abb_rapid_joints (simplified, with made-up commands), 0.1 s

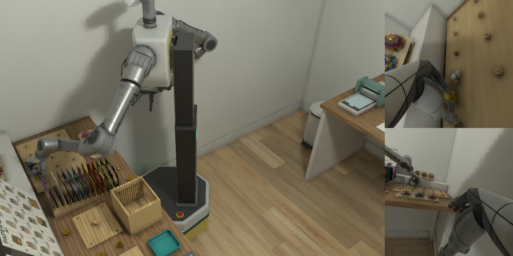R joints -55 37 -25 134 106 -6 -76, 162 -140 58, 32 54 -78, 87 16 47, 104, tips 9 -10 133, 25 112 135, 6 113 135, -11 113 131. L joints 20 57 -51 92 28 -41 24, 603 435 17, 1 28 -96, -92 38 10, 11, tips 16 -31 122, 18 -68 123, 7 -47 75, -11 -44 67. Torso joints 868. Base. Camera -226 1709 1349, 3 -79 -62, -100 -4 0
T_ROB_R: MoveAbsJ [-54.9,36.8,-25.4,134.0,105.6,-5.6,-76.2], v10, fine, tool0;
T_ROB_R: g_MoveTo 103.7;
T_ROB_R: Set_thumb [8.8,-10.0,133.1];
T_ROB_R: Set_index [24.9,112.3,134.9];
T_ROB_R: Set_middle [6.5,112.7,135.3];
T_ROB_R: Set_ring [-11.4,113.2,131.3];
T_ROB_L: MoveAbsJ [20.4,57.1,-50.9,91.7,27.6,-40.6,23.9], v10, fine, tool0;
T_ROB_L: g_MoveTo 10.7;
T_ROB_L: Set_thumb [16.4,-30.9,122.3];
T_ROB_L: Set_index [18.1,-68.4,123.4];
T_ROB_L: Set_middle [6.8,-47.1,75.4];
T_ROB_L: Set_ring [-10.6,-44.0,66.8];
Set_torso [868.2];
Set_base [0.0,0.0,0.0];

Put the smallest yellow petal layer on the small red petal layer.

T_ROB_R: MoveAbsJ [-54.8,36.8,-25.4,134.0,105.6,-5.5,-76.1], v10, fine, tool0;
T_ROB_R: Set_thumb [8.8,-9.9,133.1];
T_ROB_R: Set_index [24.9,112.2,134.9];
T_ROB_R: Set_middle [6.5,112.7,135.4];
T_ROB_R: Set_ring [-11.4,113.1,131.4];
T_ROB_L: MoveAbsJ [20.5,57.5,-50.8,92.3,27.8,-41.1,23.9], v40, fine, tool0;
T_ROB_L: g_MoveTo 7.7;
T_ROB_L: Set_thumb [16.4,-33.7,121.2];
T_ROB_L: Set_index [18.1,-66.0,122.8];
T_ROB_L: Set_middle [6.8,-47.0,74.1];
T_ROB_L: Set_ring [-10.6,-44.6,65.8];
